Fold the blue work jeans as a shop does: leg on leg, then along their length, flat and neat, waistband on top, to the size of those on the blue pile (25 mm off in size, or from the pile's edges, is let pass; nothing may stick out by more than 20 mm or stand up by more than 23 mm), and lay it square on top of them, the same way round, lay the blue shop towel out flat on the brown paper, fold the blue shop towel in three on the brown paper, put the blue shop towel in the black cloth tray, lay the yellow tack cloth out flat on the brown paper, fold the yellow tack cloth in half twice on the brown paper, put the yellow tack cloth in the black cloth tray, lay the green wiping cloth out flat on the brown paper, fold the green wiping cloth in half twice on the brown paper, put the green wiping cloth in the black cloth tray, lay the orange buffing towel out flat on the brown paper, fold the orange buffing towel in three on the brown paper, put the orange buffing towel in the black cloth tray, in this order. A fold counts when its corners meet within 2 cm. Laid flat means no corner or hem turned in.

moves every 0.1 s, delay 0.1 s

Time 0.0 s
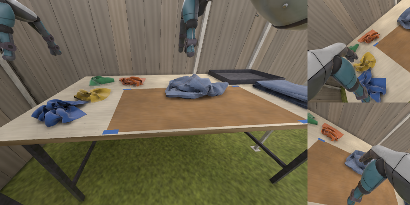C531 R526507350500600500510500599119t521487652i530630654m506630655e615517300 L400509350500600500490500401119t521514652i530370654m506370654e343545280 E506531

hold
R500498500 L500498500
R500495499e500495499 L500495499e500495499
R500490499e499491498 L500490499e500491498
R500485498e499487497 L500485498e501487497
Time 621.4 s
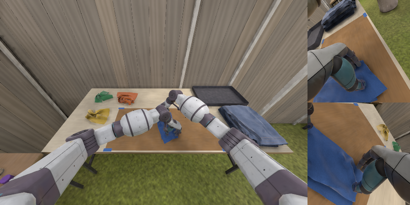C542 R518680410509596526402514484050t521523654i530593655m506593654e596618310 L534682362487599498402487483049t521477653i530407654m506407654e414622313 E500542

R500506500
R501505500 Li500496501
hold
hold
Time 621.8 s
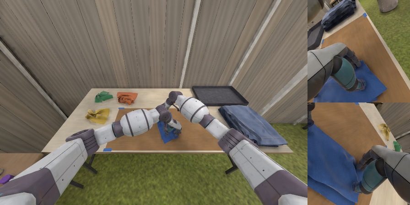C542 R518682410509596526402514484050t521523654i530593655m506593654e595619309 L534682362487599498402487483049t521477653i530408655m506407654e414622313 E500542

hold
hold
hold
R500501501
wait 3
R500501504 Li500495501
R499501507
R499500508
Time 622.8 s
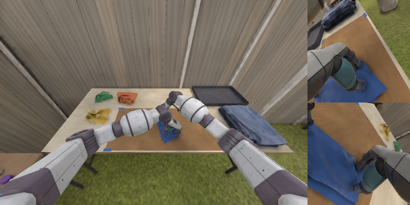C542 R518682411509596526402513484050t521523654i530592655m506593654e594619310 L534682362487599498402487483049t521477653i530408655m506407654e413622313 E500542

R500500509
R500501509 Li500495500
R499501508
R498501508
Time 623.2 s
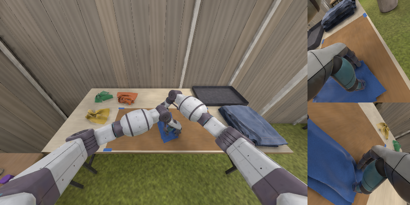C542 R518682414509596526402513484050t521523654i530592655m506593654e592618312 L534682362487599498402487483049t521477653i530407655m506407654e414622313 E500542

R499501509i500501500
R499501509 Li501495501
R500501508
R499501508i499501500
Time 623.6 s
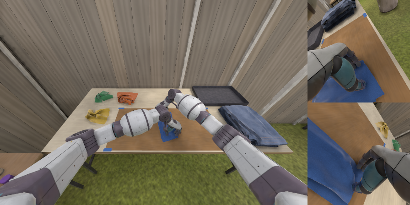C542 R517682418509596526402513483050t521523654i530593655m506593654e589617314 L534682362487599498402487483049t521477653i530407654m506407654e414622313 E500542

R499501508
R499501508
R500501508
R500500508
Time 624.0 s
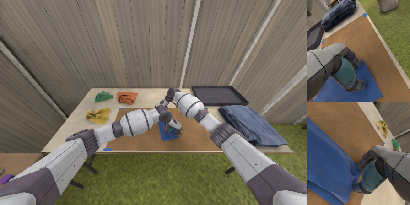C542 R517682421509596526402513483050t521523654i529593654m506593654e586616317 L534682362487599498402487483049t521477653i530407655m506407654e414622313 E500542

R500501508
Ri501500500
R500501502
Ri501499500 Li500496501
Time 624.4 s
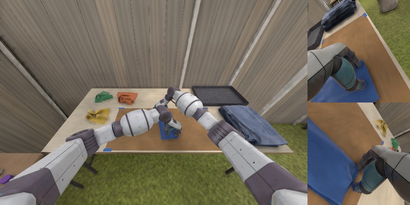C542 R517682423509596526402513483050t521523654i529593654m506593654e584614318 L534682362487599498402487483049t521477653i530407655m506407654e414622313 E500542

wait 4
Ri499500500 Li500495500
hold
hold
R501496501
R501492501i500500501
R502493498
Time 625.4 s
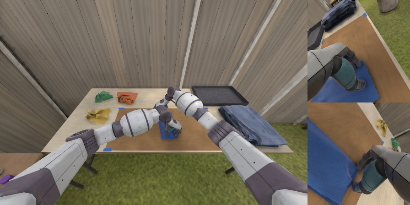C542 R517681424509596526402513484050t521523654i529593654m506593654e584614318 L534682362487599498402487483049t521477653i530407654m506407654e414622313 E500542

R502498493
R503501490i500500499
R504501491 Li500496501
R504503495
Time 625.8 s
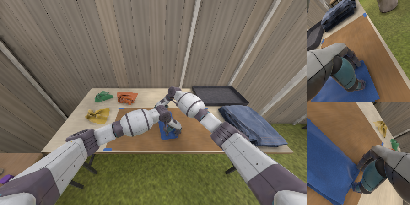C542 R518680420509596527402514484050t521523654i529593655m506593654e587615316 L534682362487599498402487483049t521477653i530407654m506407654e414622313 E500542

R501506499
R499508500
R499507500
R500504500
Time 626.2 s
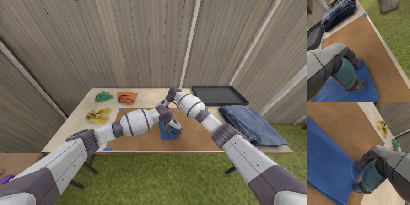C542 R518682419509596526402513484050t521523654i529593654m506593654e588616315 L534682362487599498402487483049t521477653i530407654m506407654e414622313 E500542

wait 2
Ri501500501
hold
R500501503
R500502505
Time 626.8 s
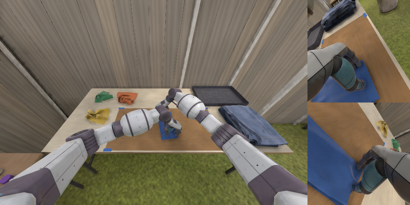C542 R518682420509596526402513484050t521523654i530592655m506593654e588616315 L534682362487599498402487483049t521477653i530407655m506407654e414622313 E500542

R500502506
R500501507 Li501495501
R500501507
R500501506
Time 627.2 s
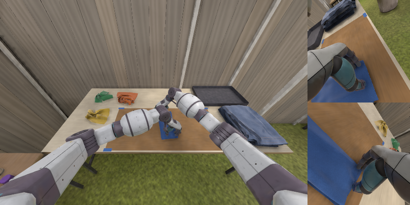C542 R518682422509596526402513483050t521523654i530592655m506593654e586615317 L534682362487599498402487483049t521477653i530407655m506407654e414622313 E500542

R499501504i499501499
hold
hold
hold
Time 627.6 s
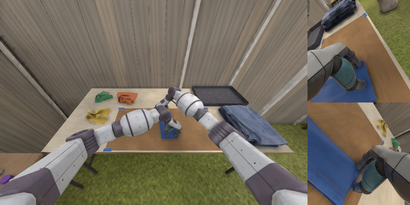C542 R518682423509596526402513483050t521523654i530592654m506593654e584615318 L534682362487599498402487483049t521477653i530407655m506407654e414622313 E500542

Ri500502501
hold
R501499501
R501496501
R500493500 L500504499
R500491500i500499500 L500502499i500495501
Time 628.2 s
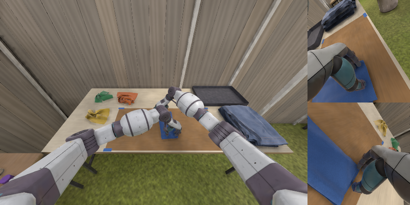C542 R518681423509596526402513484051t521523654i530594655m506593654e585614318 L534682362487599498402487483049t521477653i530407655m506407654e414622313 E500542

R500490500 L500498499
R500489501 L500493500
R505489499499502500500 L496489501500500500500i500498500
R514490495497504501500 L490487501500498499500i500503499
